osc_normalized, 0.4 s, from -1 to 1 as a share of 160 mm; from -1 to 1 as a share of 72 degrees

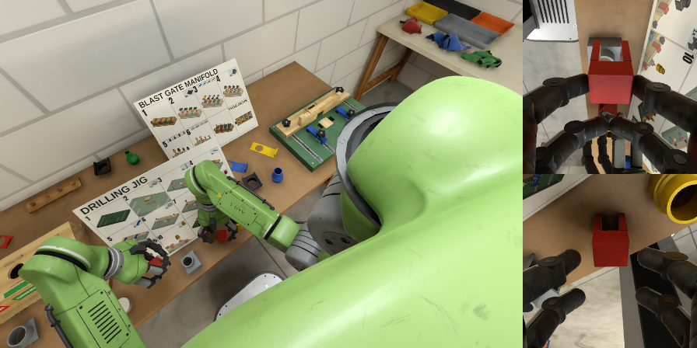R 326 -61 80, -25 15 -96, -52 -85 0, 44, tips 19 -30 146, 18 30 147, -18 30 146, -18 -30 146. L 334 108 179, 0 -29 -96, 100 0 0, 27, tips 18 21 146, 18 -22 146, -18 -8 142, -18 8 143. Base. Camera 85 -41 818, 40 -31 -86, -61 -79 0

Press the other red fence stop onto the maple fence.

[-0.031, 0.016, -0.129, 0.000, 0.000, 0.000, 0.31, 0.000, 0.000, 0.000, 0.000, 0.000, 0.000, 0.000, 0.000, 0.000, 0.000, 0.000, 0.000, 0.000, 0.000, 0.000, 0.000, 0.000, 0.000, 0.82, 0.000, 0.000, 0.000, 0.000, 0.000, 0.000, 0.000, 0.000, 0.000, 0.000, 0.000, 0.000, 0.000, 0.000, 0.000]
